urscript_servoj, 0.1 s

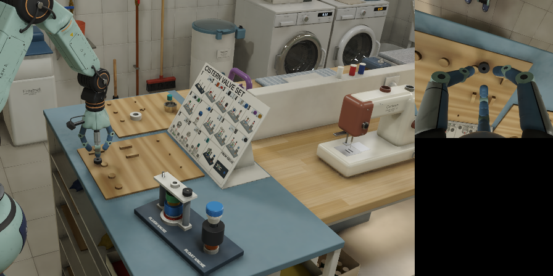R joints -30 21 122 -6 32 -46, 344 201 64, 0 0 -100, 16 99 0, 40, tips 0 -28 146, 24 14 146, -25 14 146. Torso joints 300. Base. Camera 73 -1218 902, 37 79 -48, 92 -39 6
servoj([-0.5203, 0.3609, 2.1293, -0.1053, 0.5644, -0.7987])
rq_move(184)
set_thumb([0.000, -0.028, 0.146])
set_index([0.024, 0.014, 0.146])
set_middle([-0.025, 0.014, 0.146])
set_torso([0.300])
set_base([0.000, 0.000, 0.0000])

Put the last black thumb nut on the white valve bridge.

servoj([-0.5215, 0.3619, 2.1319, -0.1057, 0.5604, -0.7957])
rq_move(183)
set_base([0.000, 0.000, -0.0001])
